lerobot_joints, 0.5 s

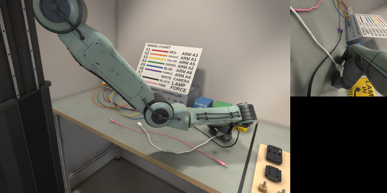R joints -13 37 55 49 -86 -125, 674 310 3, 35 36 -87, -61 79 7, 19, tips 22 28 129, 23 82 131, 8 52 89, -14 48 79. Torso joints 662. Base. Camera 351 -508 493, -7 93 -36, 99 9 4
{"j1.pos": -13.3, "j2.pos": 37.3, "j3.pos": 54.9, "j4.pos": 49.2, "j5.pos": -86.4, "j6.pos": -124.6, "grip.pos": 17, "thumb_x.pos": 22.0, "thumb_y.pos": 28.5, "thumb_z.pos": 128.6, "index_x.pos": 23.0, "index_y.pos": 81.5, "index_z.pos": 130.6, "middle_x.pos": 8.0, "middle_y.pos": 52.4, "middle_z.pos": 89.1, "ring_x.pos": -13.5, "ring_y.pos": 48.4, "ring_z.pos": 79.5, "t1.pos": 662.3, "forward.pos": 0.0, "left.pos": 0.0, "turn_left.pos": 0.0}

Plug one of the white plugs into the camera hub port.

{"j1.pos": -12.6, "j2.pos": 35.1, "j3.pos": 60.2, "j4.pos": 50.9, "j5.pos": -85.3, "j6.pos": -117.8, "grip.pos": 14, "thumb_x.pos": 22.0, "thumb_y.pos": 32.5, "thumb_z.pos": 128.6, "index_x.pos": 22.9, "index_y.pos": 81.4, "index_z.pos": 130.7, "middle_x.pos": 8.0, "middle_y.pos": 52.5, "middle_z.pos": 89.2, "ring_x.pos": -13.6, "ring_y.pos": 48.0, "ring_z.pos": 78.9, "t1.pos": 662.3, "forward.pos": -0.1, "left.pos": 0.0, "turn_left.pos": 0.0}
